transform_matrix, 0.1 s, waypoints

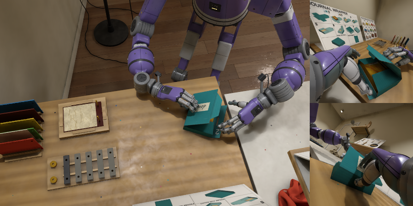R 489 63 875, 9 82 -57, 6 57 82, 49, tips 15 14 125, 21 78 126, 4 79 125, -13 79 122. L 477 205 889, 7 -70 -71, -99 4 -14, 96, tips 15 18 120, 21 -111 121, 4 -112 122, -13 -112 118. Base. Camera 1033 138 1902, -43 -18 -88, -40 92 0
right matrix: -0.994 0.064 0.092 0.489 0.112 0.567 0.816 0.063 0.000 0.821 -0.571 0.875; gripper: 0.049; thumb: 0.015 0.014 0.125; index: 0.021 0.078 0.126; middle: 0.004 0.079 0.125; ring: -0.013 0.079 0.122
left matrix: -0.125 -0.990 0.071 0.477 -0.715 0.041 -0.698 0.205 0.688 -0.138 -0.713 0.889; gripper: 0.096; thumb: 0.015 0.018 0.120; index: 0.021 -0.111 0.121; middle: 0.004 -0.112 0.122; ring: -0.013 -0.112 0.118
base: 0.000 0.000 0.000

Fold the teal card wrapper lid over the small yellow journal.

right matrix: -0.994 0.070 0.087 0.490 0.112 0.648 0.753 0.066 -0.004 0.758 -0.652 0.874; gripper: 0.050; ring: -0.013 0.080 0.122
left matrix: -0.037 -0.997 0.072 0.477 -0.798 -0.014 -0.603 0.217 0.602 -0.079 -0.795 0.879; thumb: 0.015 0.021 0.118; index: 0.021 -0.114 0.119; middle: 0.004 -0.115 0.120; ring: -0.013 -0.115 0.116
